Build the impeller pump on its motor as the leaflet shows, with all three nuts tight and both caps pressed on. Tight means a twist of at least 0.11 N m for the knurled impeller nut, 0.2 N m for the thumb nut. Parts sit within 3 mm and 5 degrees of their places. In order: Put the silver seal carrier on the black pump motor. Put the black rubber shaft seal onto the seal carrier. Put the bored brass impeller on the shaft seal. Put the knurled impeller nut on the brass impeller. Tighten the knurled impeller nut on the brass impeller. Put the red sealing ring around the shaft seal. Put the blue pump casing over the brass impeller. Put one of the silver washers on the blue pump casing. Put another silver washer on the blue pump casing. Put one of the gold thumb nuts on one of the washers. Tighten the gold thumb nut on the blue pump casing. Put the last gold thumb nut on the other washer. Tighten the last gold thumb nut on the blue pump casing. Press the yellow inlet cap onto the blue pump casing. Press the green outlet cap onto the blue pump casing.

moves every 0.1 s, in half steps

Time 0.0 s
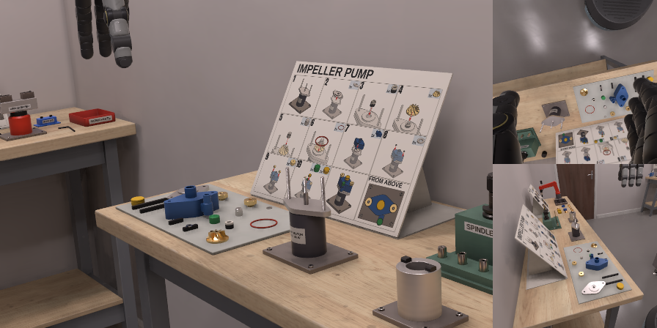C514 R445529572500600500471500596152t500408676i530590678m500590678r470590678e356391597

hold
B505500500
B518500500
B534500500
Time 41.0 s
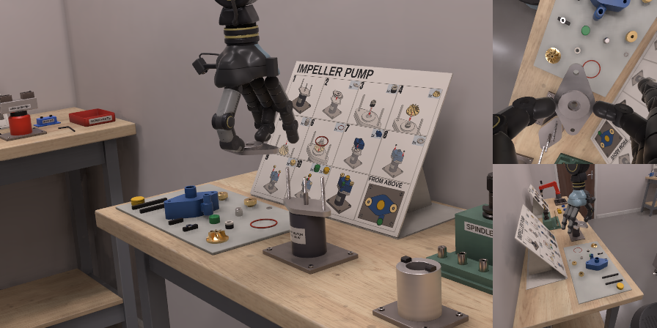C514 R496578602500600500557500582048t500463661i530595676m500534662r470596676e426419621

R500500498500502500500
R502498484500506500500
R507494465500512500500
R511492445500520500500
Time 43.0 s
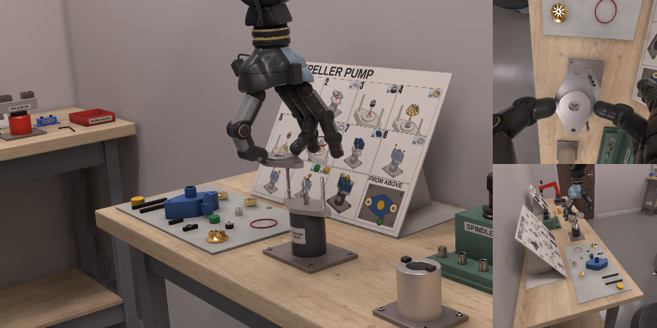C514 R507577572500600500584500555048t500463660i530594676m500535662r470594676e432429611

R531504493
R531504493
R529506493500502500500
R528506495
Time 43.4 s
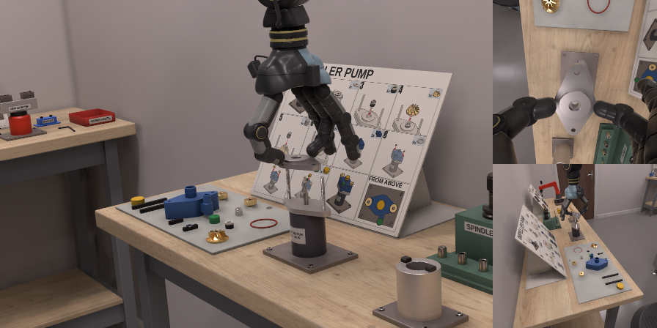C514 R514578571499600500584501554048t500463660i530594676m500535662r470594676e435433610

R522510496
R512512499500500498500
R504512500
hold
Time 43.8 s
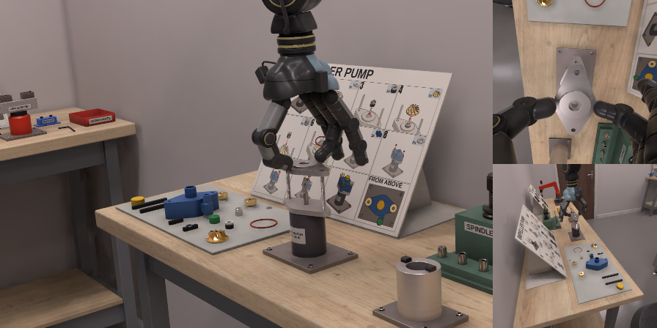C514 R516581571500600500584500554048t500463660i530594676m500535662r470594676e437437609

hold
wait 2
R500500502
R500502502
hold
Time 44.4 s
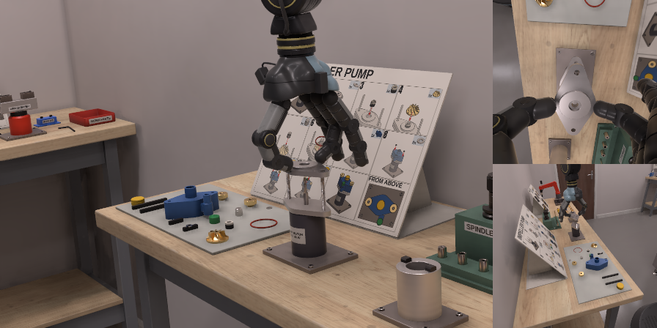C514 R516581571500600500584500554048t500463660i530594676m500535662r470594676e437437609

R500504500
R500504500
R500504500
R500504500
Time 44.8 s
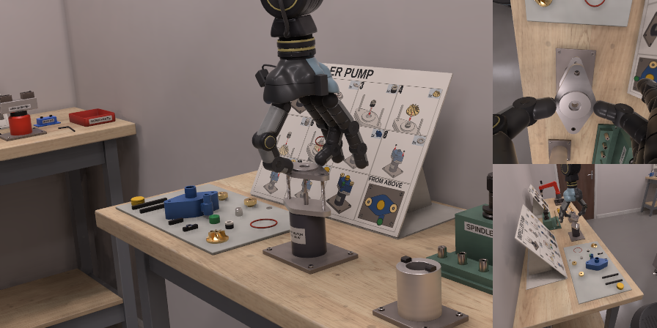C514 R516582571500600500584500554048t500463660i530594676m500535662r470594676e438437609

R500504500t500507497m500488495
R500504500
hold
R498500500
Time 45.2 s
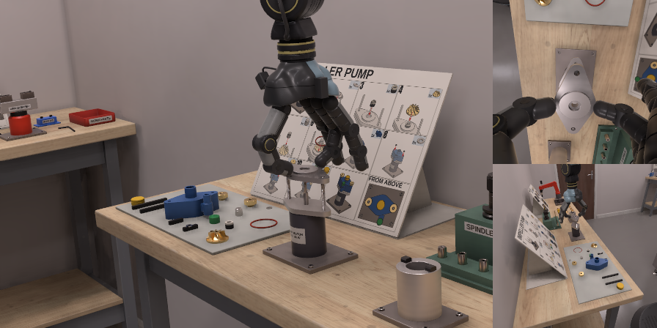C514 R516583571500600500584500554048t500463660i530594676m500535662r470594676e438438609

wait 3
R500500500
hold
R500502502
R500504502
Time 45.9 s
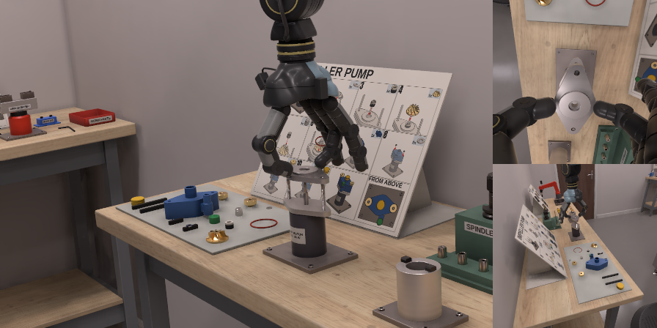C514 R516584571500600500584500554048t500463660i530594676m500535662r470594676e438438609

R500506500
R500506500
hold
hold
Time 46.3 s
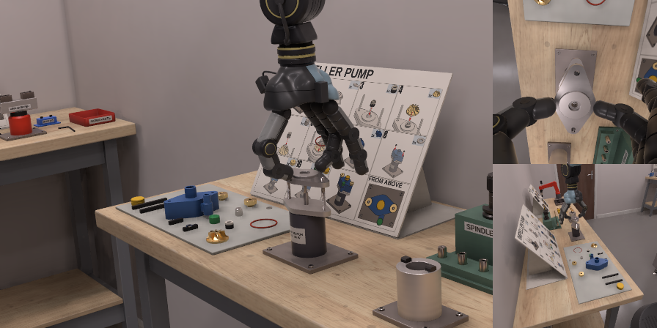C514 R516585571500600500584500554048t500463660i530594676m500535662r470594676e438439609

hold
R500502500
R498504500
R498506500498500498500
R498506498496500498500
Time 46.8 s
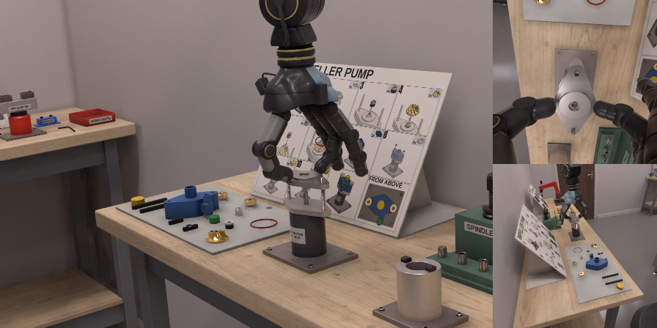C514 R516586571501600499584500554048t500463660i530594676m500535662r470594676e439439609

R500506500496500496500
R500508500496500496500
R500508500496500498500
R500508500
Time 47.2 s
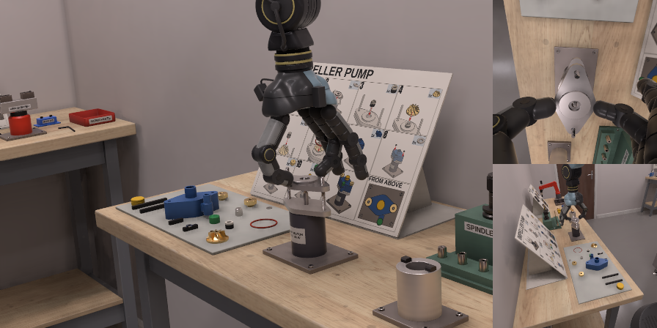C514 R516588571502600496584500554048t500463660i530594676m500535662r470594676e439439611

R500508500
R500508500
R500508500
R500508500
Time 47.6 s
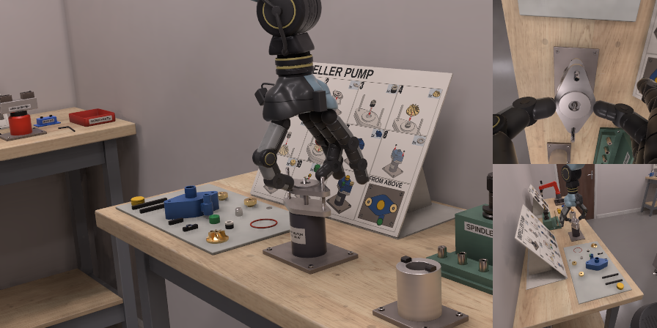C514 R516589571502600496584500554048t500463660i530594676m500535662r470594676e440440611

R500508498
R500508498
R500508498
R500508498
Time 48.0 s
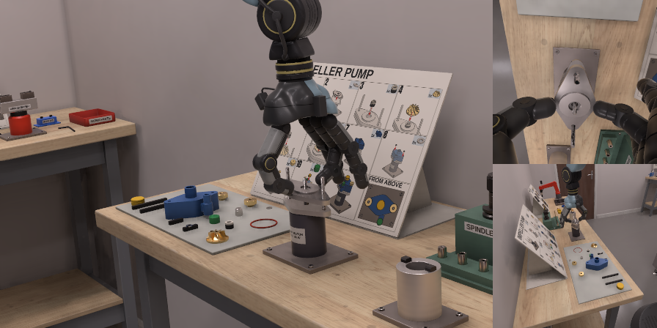C514 R516591571502600496584500554048t500463660i530594676m500534662r470594676e440441611

R500508498
R500508498
R500506500
R500504500
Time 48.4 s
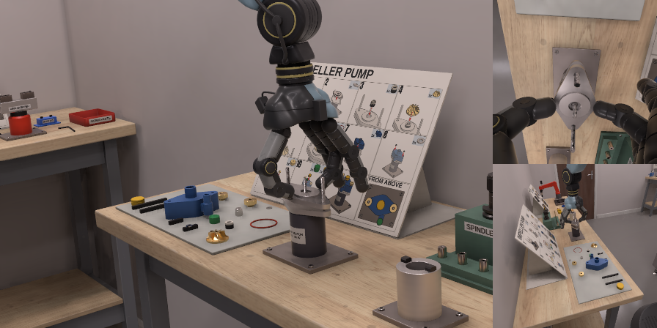C514 R516593571502600496584500554048t500463660i530594676m500534662r470594676e441442610

hold
hold
hold
R500498500
R500494500
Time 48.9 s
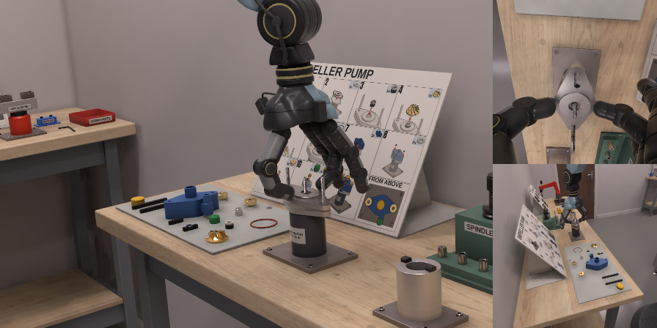C514 R516593571502600496584500554048t500463660i530594676m500534662r470594676e441442610

R500492500
R500490500
hold
hold
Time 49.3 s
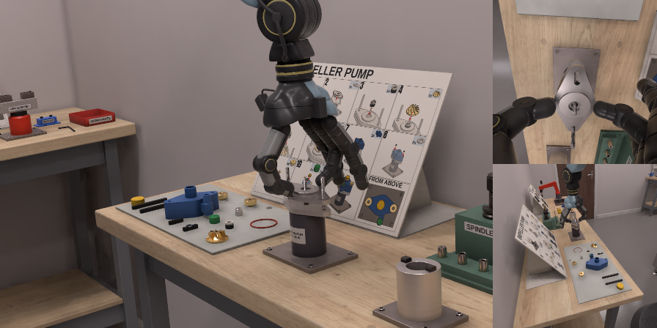C514 R516592571502600496584500554048t500463660i530594676m500534662r470594676e441442611

hold
R500500500496500496500
R498502502493500495500
R500504502
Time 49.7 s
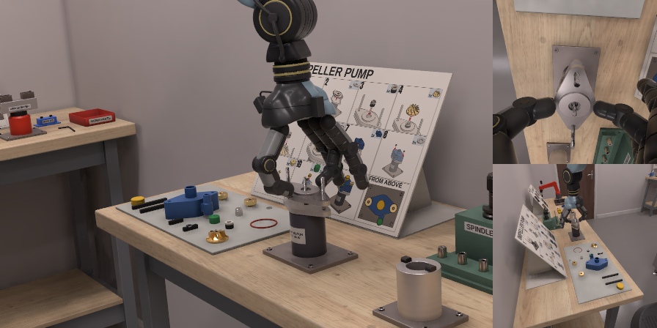C514 R516592571505600493584500554048t500463660i530594676m500534662r470594676e440441612

R500508502
R500508500
R500508502
R500506502
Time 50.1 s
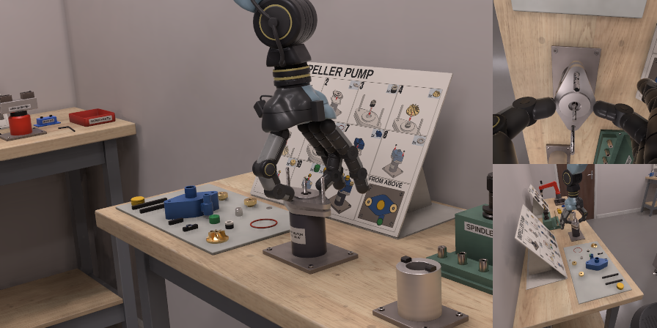C514 R516594571505600493584500554048t500463660i530594676m500534662r470594676e441442612

R500508500
R500506500
R498506500
hold
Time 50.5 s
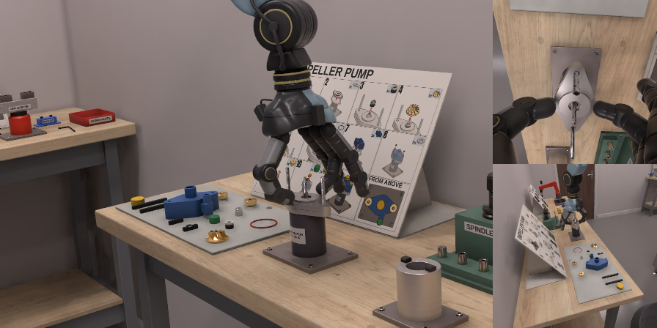C514 R516595571505600493584500554048t500463660i530594676m500534662r470594676e441443612

R500502500
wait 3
Rt500504499m500494498
Rt500499500m500499500
Rt500499501m500501501
Rm500501502
Rt500499502i500502499m500502503r500502499
Rt500497505i500507497m500503505r500507497
Rt500494509i500513493m500505509r500513493
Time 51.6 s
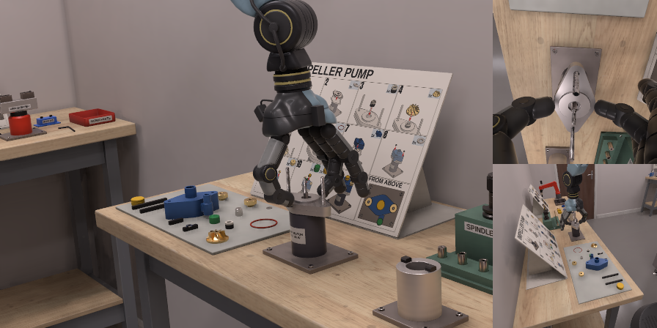C514 R516595571505600493584500554053t500461663i530597675m500537665r470597675e442443612

Rt500495509i500517490m500508511r500517490
Rt500497505i500516490m500506507r500516490
Rt500499502i500514491m500502501r500514490
Ri500511492r500511492
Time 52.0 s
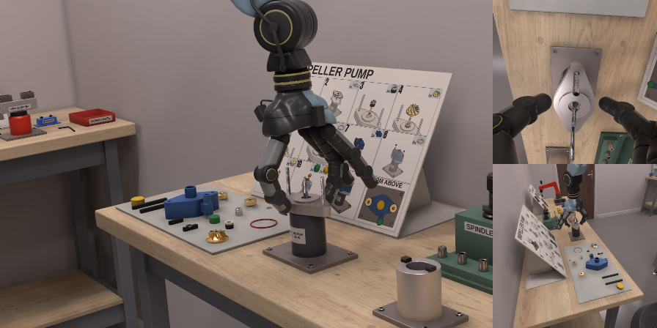C514 R516595571505600493584500554066t500455672i530617663m500544675r470616664e442443612

Ri500507494m500499499r500508494
hold
Rt500500499i500503497r500501499
Rt500499500i500505496r500501499
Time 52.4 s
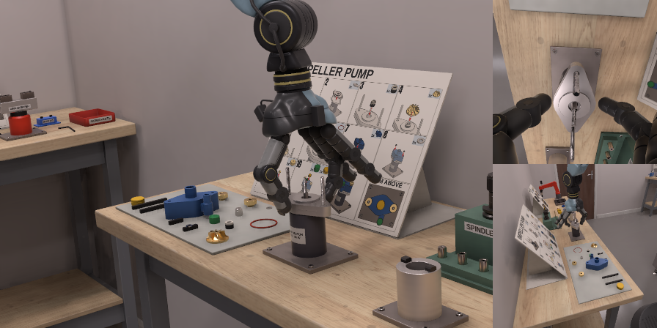C514 R516595571505600493584500554065t500455671i530621661m500544674r470624658e442443612

Rt500499500
Ri500503497
R500496500
R500486500502500502500
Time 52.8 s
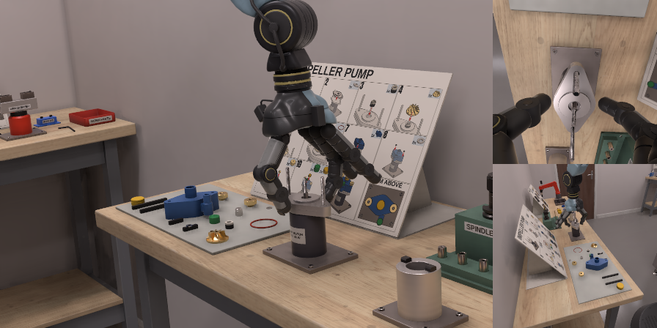C514 R516595571505600493584500554066t500455671i530625657m500544674r470623659e442443612

R498474500504500504500
R498468502504500504500
R495466509504500504500e488480503
R489466515506500503500
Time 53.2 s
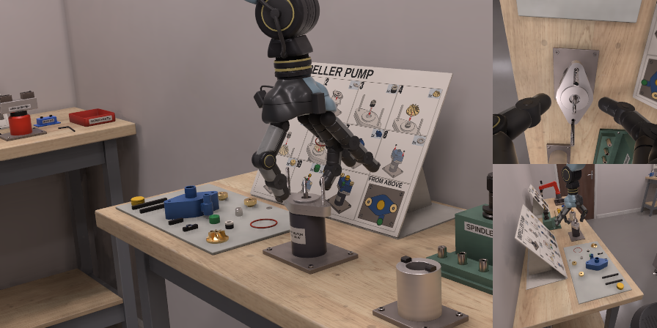C514 R516589572502600496584500554066t500455671i530625657m500544674r470623659e440440612

R488466519
R488466519504500504500
R490472517504500504500
R493480513
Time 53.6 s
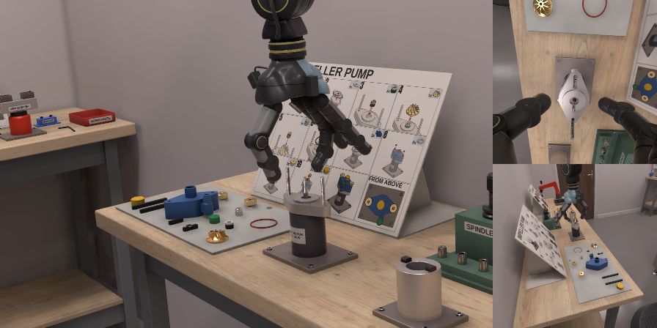C514 R513582576501600499584500554066t500455671i530625657m500544674r470623659e436434612

R495488507502500502500
hold
hold
hold
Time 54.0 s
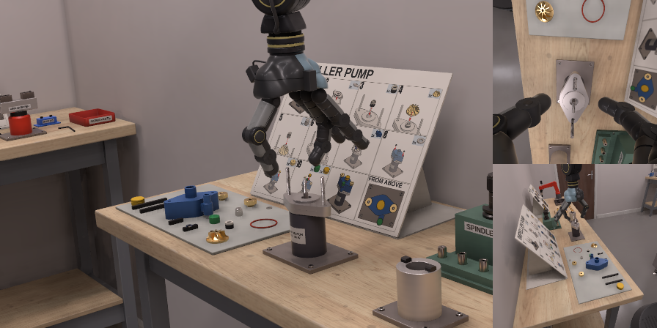C514 R513581577500600500584500554066t500455671i530625657m500544674r470623659e436433613

hold
R489502515t500504495m500497495
R477506530t500507489m500493489
R464508546t500510487m500491487
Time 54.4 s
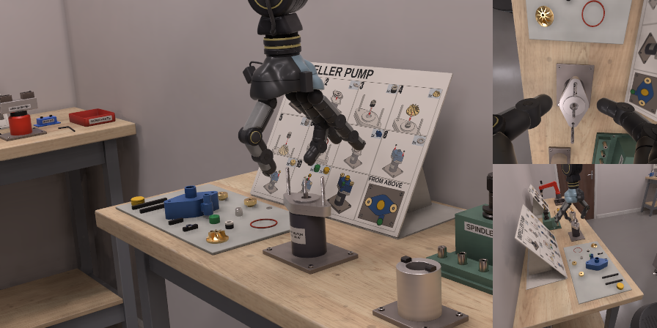C514 R510582580500600500584500554057t500459667i530625657m500539669r470623659e435432614

R455508555t500509491m500491492
R452512559m500490496e487474535
R451514557t500504499m500491499
R455524553m500494499
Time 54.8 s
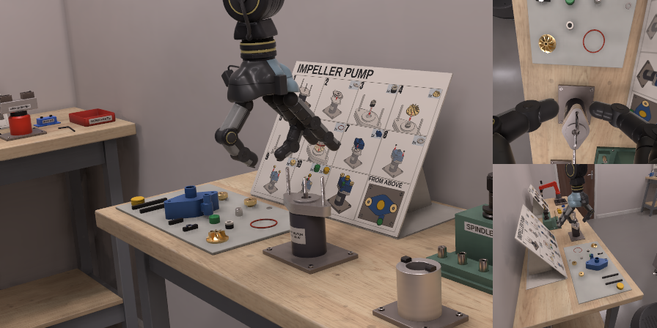C514 R501584591500600500584500554036t500468657i530625657m500527660r470623659e432426620

R459534548t500503501m500497500
R462544544t500503501
R464550540t500497503
R464554538t500503500r500502498
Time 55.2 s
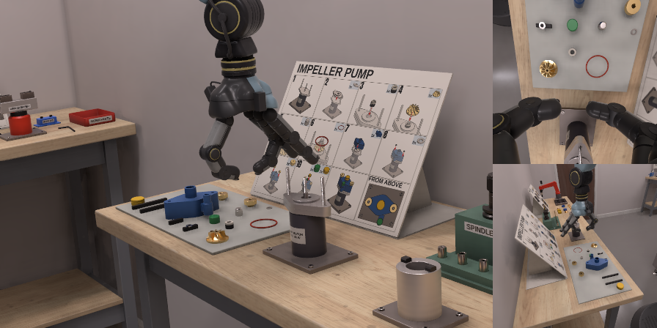C514 R492593601500600500584500554031t500470658i530625657m500525660r470623659e433427624

R466556538t500503500
R468556539
R472554537r500503497
R475542529r500503497
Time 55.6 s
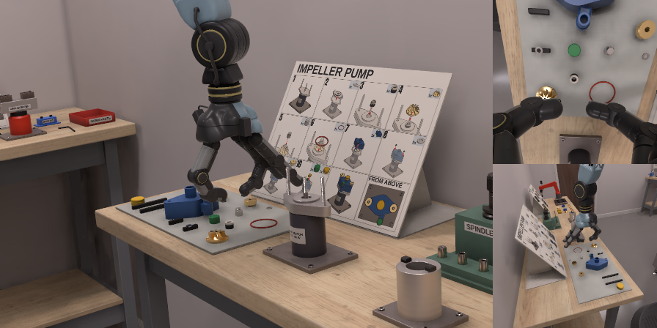C514 R486605609500600500584500554029t500472658i530625657m500525660r470623659e437432626

R484526518
R491512509
hold
hold
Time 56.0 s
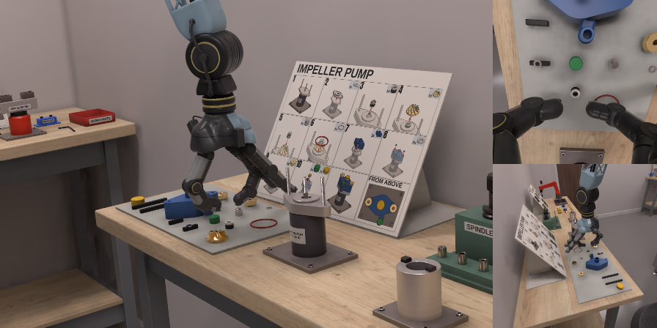C514 R483609611500600500584500554028t500473658i530625657m500525660r470622659e438434627

hold
R500504500
R500510502
R500516504
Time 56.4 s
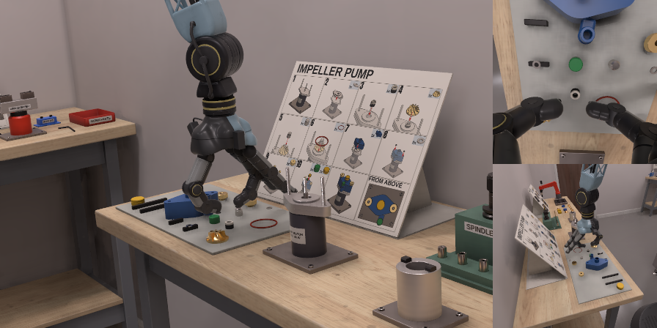C514 R483610611500600500584500554028t500473658i530625657m500525660r470622659e439435626

R500518504
R500520504
R500520502
R498522502
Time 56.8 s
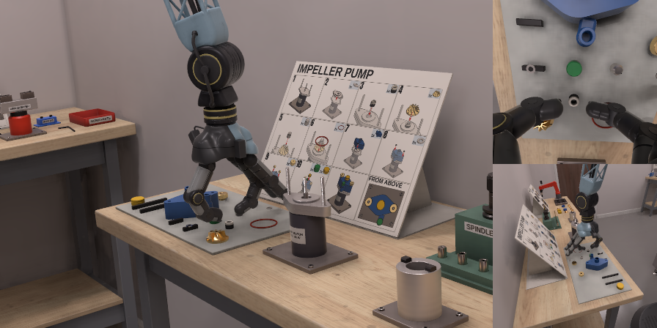C514 R483614612500600500584500554028t500473658i530625657m500525660r470622659e441438626

R498520500
R500516500
R500510498
R500506500
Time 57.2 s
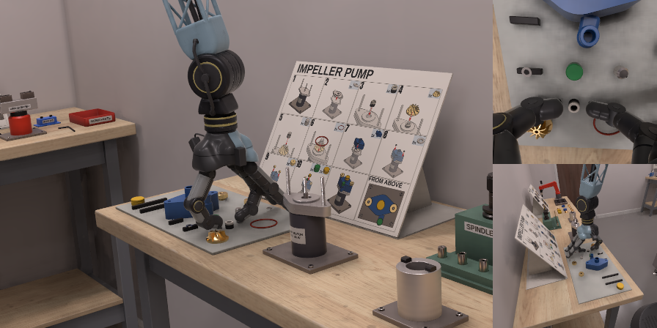C514 R483617612500600500584500554028t500473658i530625657m500525660r470622659e442441626

hold
R500500500
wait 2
R502502498
R501504494
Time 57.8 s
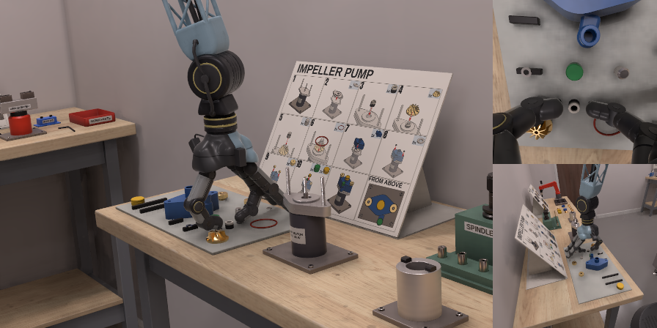C514 R483618612500600500584500554028t500473658i530625657m500525660r470622659e442441625

hold
R500500498
hold
hold
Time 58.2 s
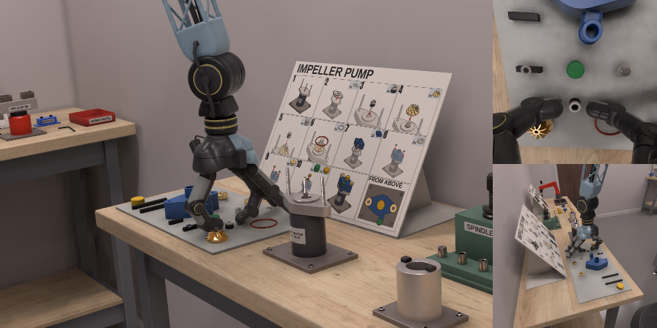C514 R483618611500600500584500554028t500473658i530625657m500525660r470622659e443441625

hold
Rt500502500m500498500r500502498
Rt500505500m500495500
Rt500508500m500495500
Rt500504500m500495500r500503497
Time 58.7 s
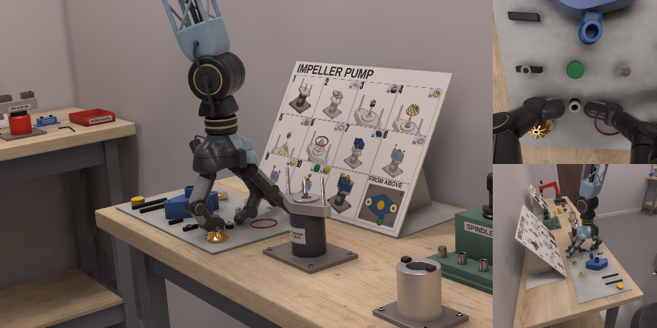C514 R483618611500600500584500554021t500477658i530625657m500521660r470621660e443441625

Rt500503500m500495500
Rt500503500m500495500
hold
Rt500501499m500499500
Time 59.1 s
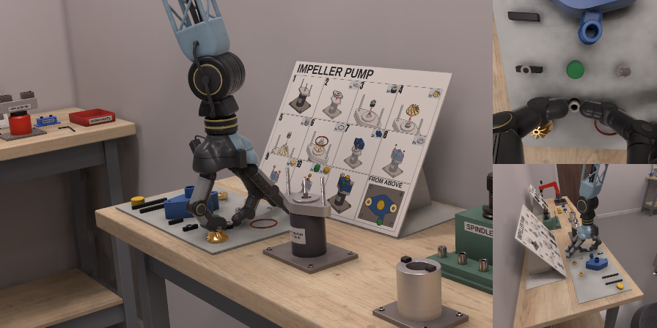C514 R483618611500600500584500554012t500480659i530625657m500516660r470621661e443441625

Rt500500498i500498502m500497498r500503497
Rt500502498i500493506m500494497r500499500
Rt500503498i500493506m500493496r500495504
Ri500492506r500494505
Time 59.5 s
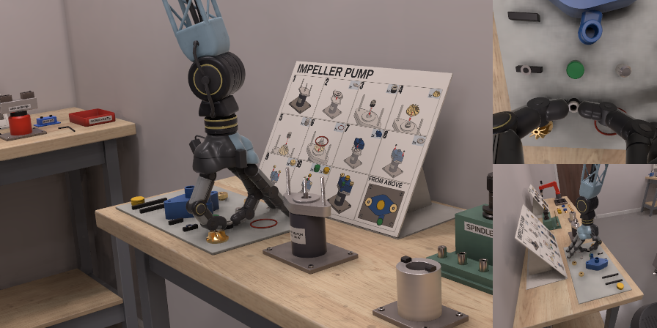C514 R483618611500600500584500554010t500480658i530620661m500514659r470617664e443441625

R500500500t500505498i500492506m500494498r500494505
Ri500492506r500494504
Ri500492505r500494504
Rt500505498i500492505m500493497r500494504
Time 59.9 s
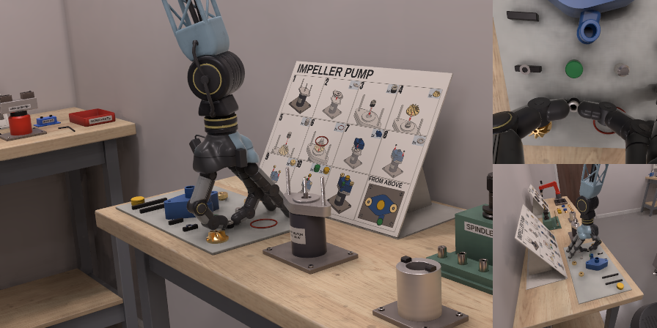C514 R484618611501600500584499554009t500481658i530613666m500514660r470614666e442441624

R498500498i500492505r500492505
R498498498i500492505r500492505
R498494500t500504498i500492505m500494497r500492505
R498494500i500492505r500492505
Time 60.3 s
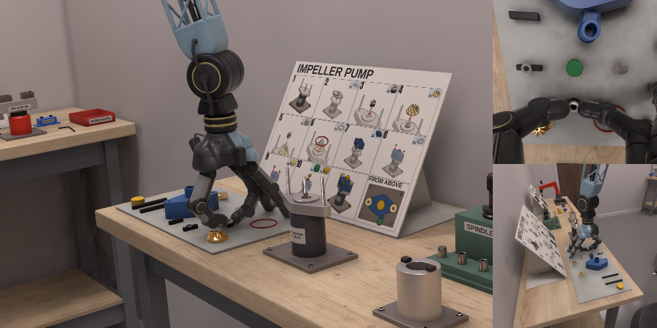C514 R484617611501600501584499554009t500481658i530608670m500514660r470608670e442440624

R500492500t500503499i500492505m500495498r500493504
R500492500i500492504
R500492500i500495503
R500494500i500497501r500498501
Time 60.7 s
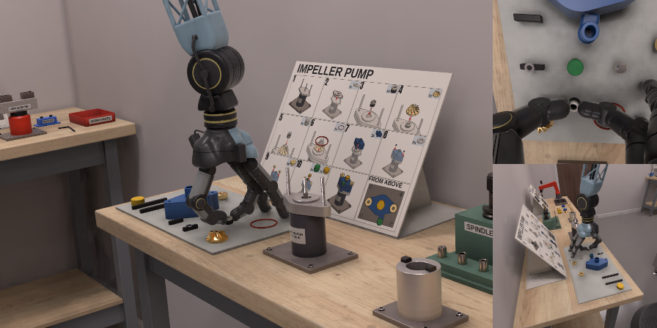C514 R483615611500600500584500554009t500481658i530600674m500514660r470602673e441439625

R500496500t500502499i500500499m500496498r500499500
Ri500503498r500500499
Ri500506497r500503498
Ri500506497r500505497
